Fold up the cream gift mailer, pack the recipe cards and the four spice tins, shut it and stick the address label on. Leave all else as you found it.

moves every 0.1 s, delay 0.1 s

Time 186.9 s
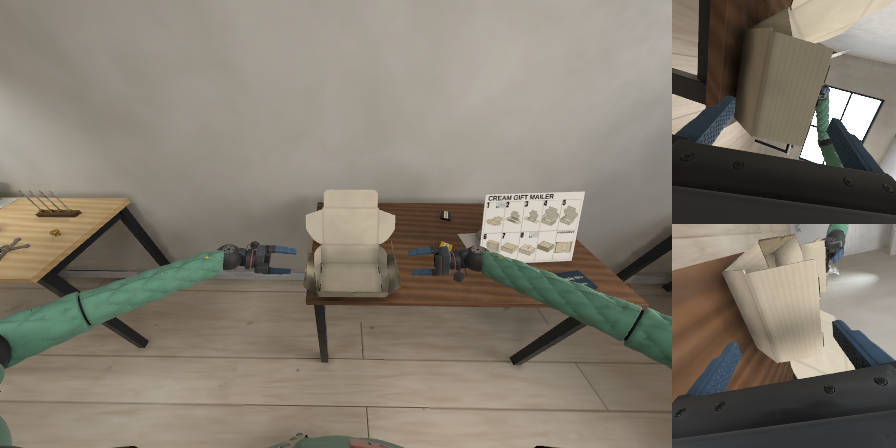C541 R572670387405528511472404499110e678611270 L456669383594532513532405500110e327616285 E500541

R501498499 L497498499500500499500
L499499498
R499498499 L500499498
hold
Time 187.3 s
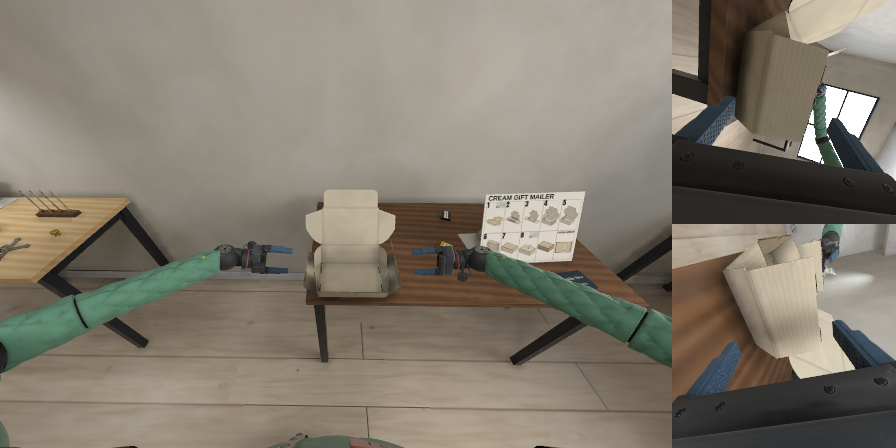C541 R573670387404527510473404499110e678611270 L455669383594531513531405500110e326617284 E500541

hold
R499499499500500500493 L501497499502503503496
R498499498500500500486 L503495498504507505493
R497499498 L504492498506510507500
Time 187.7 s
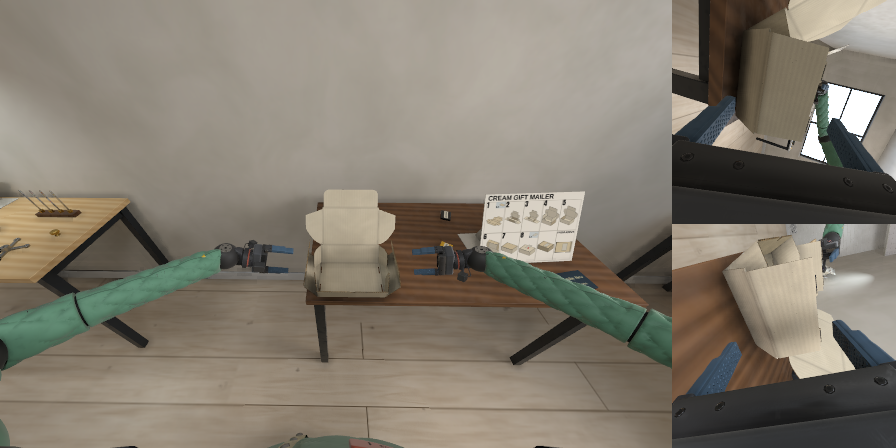C541 R573670387404527510473404499101e678611270 L456668383594534510535406495109e327615286 E500541

R497500498500500499488 L504491497507511509491
R497500498 L504489497508512510500
R496499498500500499493 L504490497508513510496
R496500497 L505489498509513510500
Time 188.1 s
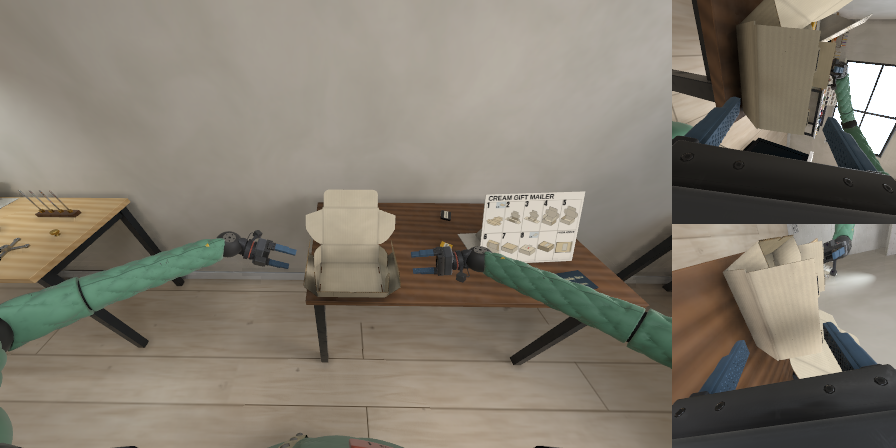C541 R571670386405528510471404499082e678611270 L457664382589546498545413478096e327610293 E500541

R496500498500500499493 L505489497509513510496e507487524
R497500498 L504489497508513510500
R497500498 L504489498508512510500
R496500498 L504489497508512510500
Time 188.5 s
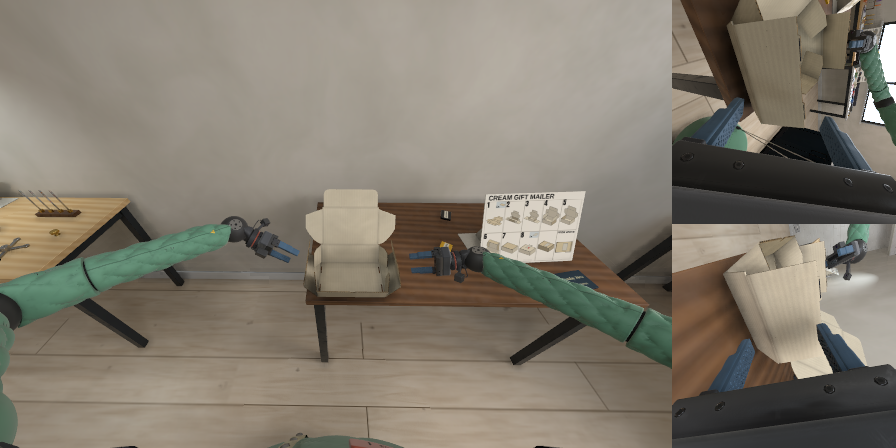C542 R570671385405529510471404499075e678611270 L459660382580560489551425458092e329603301 E500541

R496500498501500499500 L504489497508513510500
R497500498 L503490498508513510500
R497500498500500499500 L504490498508513510500
R497500498 L504491499508512510500
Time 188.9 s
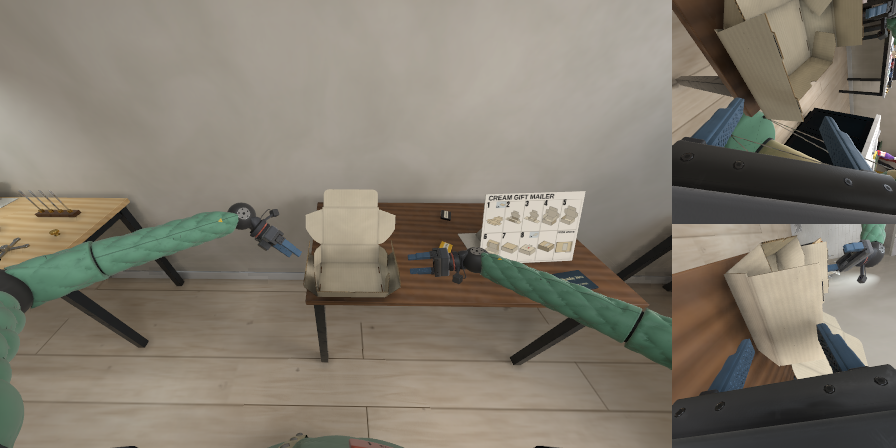C542 R569671385405530510470405499075e677612271 L460655383567572483551439440092e332599309 E500541

R497500498500500499500 L504491499508512510500
R496500498 L504491500508513510500
R496500498 L505493500508513510500
R496501498500500499500 L506495501508513510500
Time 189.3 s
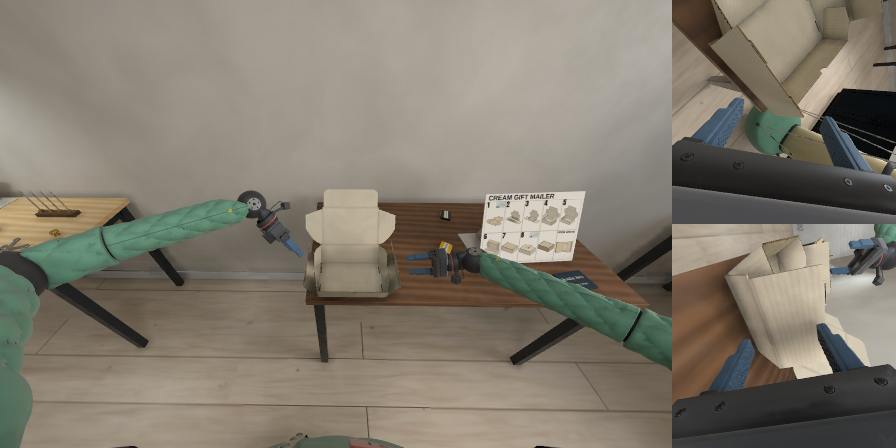C542 R567672385405531510469405499075e677612271 L462652384552583481546454424092e336595317 E500541

R496500497 L508495501509513510500
R496500498 L508495502509513510500
R496500498500500499500 L508497502508512510500
R496500498 L508497502508512510500
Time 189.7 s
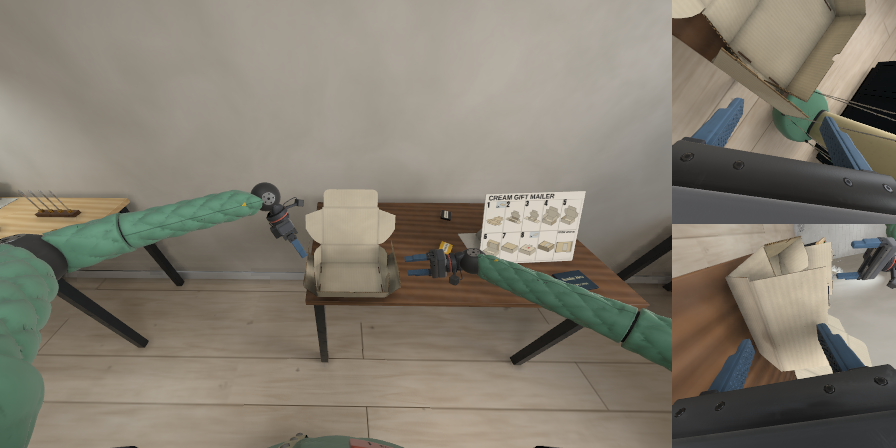C542 R566673384406532510468405499075e677612271 L466650386536592484536471412092e343591325 E500541

R496500498 L509497503508513510500
R496500498500500499500 L509496503508513510500e522490524
R497500498 L509496503508512510500e521489523
R497499498e497501507 L510497504509512510500
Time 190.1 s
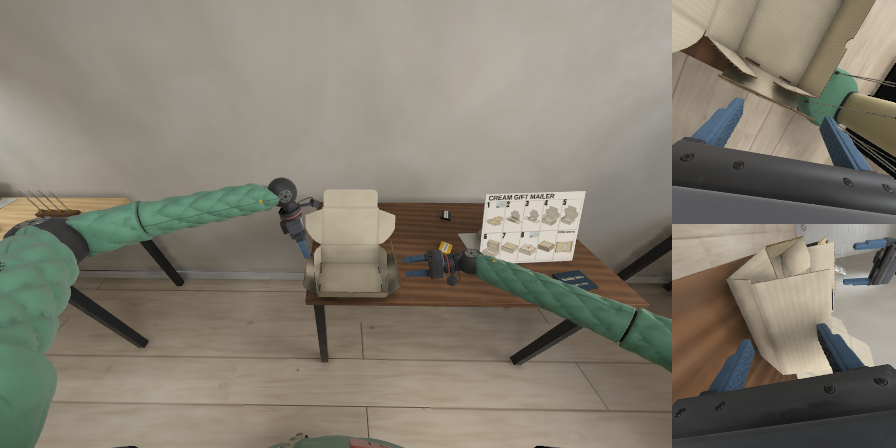C542 R565674384406533510467406499075e677612272 L470648388519598490522486403092e350586334 E500541

R496499498500500499500 L509499504508512510500
R496499499 L509500504508513509500
R496501498 L509506503508512509500
R496500498501500499500 L507517502507509507500
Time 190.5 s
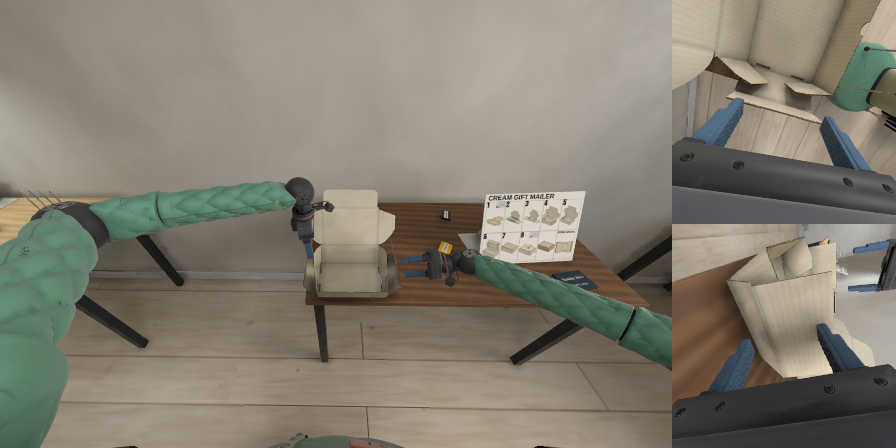C542 R563674383406534510466406499075e676612272 L475649391504600500504500400092e359583342 E500541

R496500498 L504529501504506505500
R496500498500500499500 L501537500
R496500498 L500536500
R497499498500500499500 L499528499
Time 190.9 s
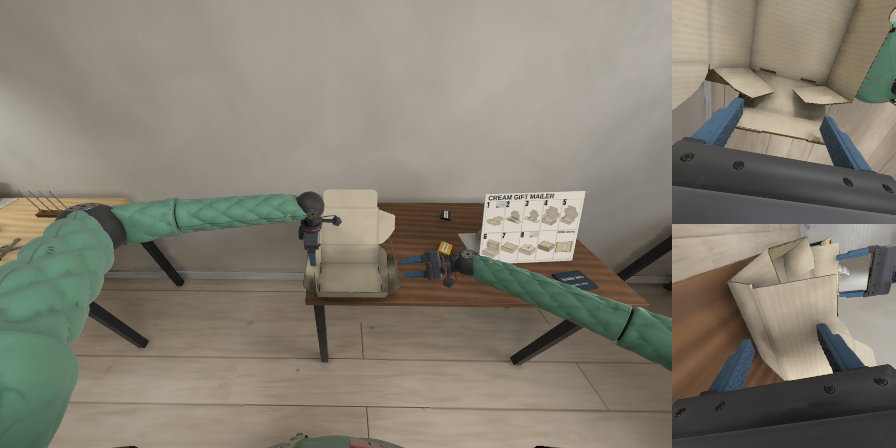C542 R562675383407535510465406499075e676612273 L477663391500600503499503400092e363590343 E500541

R497499498 L499518499501500500500
L500507499
hold
hold
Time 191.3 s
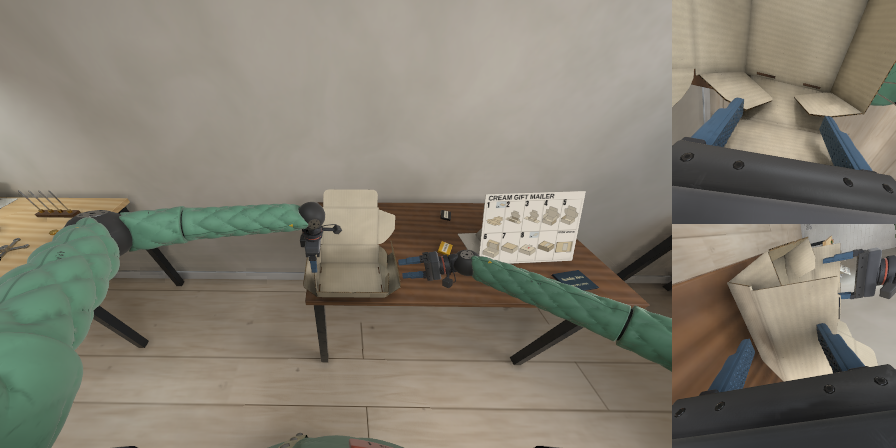C542 R561675383407535510464407499075e676612273 L477668391500600504499504400092e363592343 E500541

hold
hold
L498498499
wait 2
L499499499
